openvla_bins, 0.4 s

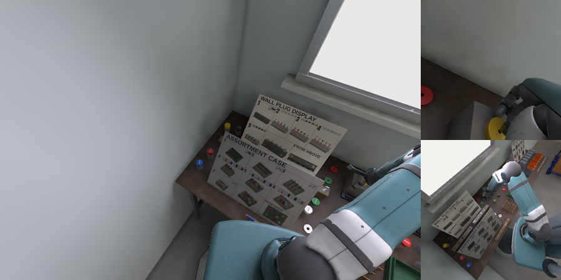R 688 195 874, -1 58 81, 84 -44 32, 29, tips 16 16 107, 16 77 107, 6 44 74. Base. Camera 910, 0 -58 -82

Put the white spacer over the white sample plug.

137 128 114 127 131 132 78 128 128 128 128 128 128 128 128 128 128 128 128
